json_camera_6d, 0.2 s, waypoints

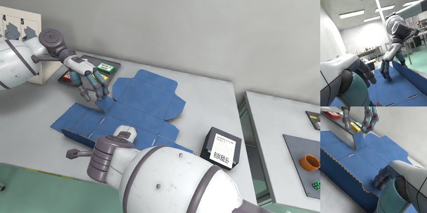R -131 163 612, -12 64 76, 19 -73 65, 80, tips 21 7 153, 30 108 155, 6 107 154. L -260 -39 668, 24 89 38, -89 5 46, 50, tips 21 -23 153, 30 -93 155, 6 -93 154. Base. Camera 599, 13 -66 -74
{"right": {"position": [-0.131, 0.163, 0.612], "rotation": [-0.973, -0.226, 0.037, 0.195, -0.733, 0.652], "gripper": 0.080, "thumb": [0.021, 0.007, 0.153], "index": [0.030, 0.108, 0.155], "middle": [0.006, 0.107, 0.154]}, "left": {"position": [-0.260, -0.039, 0.668], "rotation": [-0.393, 0.446, -0.805, -0.887, 0.046, 0.459], "gripper": 0.050, "thumb": [0.021, -0.023, 0.153], "index": [0.030, -0.093, 0.155], "middle": [0.006, -0.093, 0.154]}, "base": [0.000, 0.000, 0.000]}

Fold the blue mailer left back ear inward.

{"right": {"position": [-0.132, 0.168, 0.616], "rotation": [-0.973, -0.228, 0.042, 0.197, -0.716, 0.670], "gripper": 0.081, "thumb": [0.021, 0.007, 0.153], "index": [0.030, 0.108, 0.155], "middle": [0.007, 0.111, 0.155]}, "left": {"position": [-0.260, -0.040, 0.669], "rotation": [-0.392, 0.445, -0.805, -0.888, 0.047, 0.458], "gripper": 0.050, "thumb": [0.021, -0.023, 0.153], "index": [0.030, -0.093, 0.155], "middle": [0.006, -0.093, 0.154]}, "base": [0.000, 0.000, -0.001]}
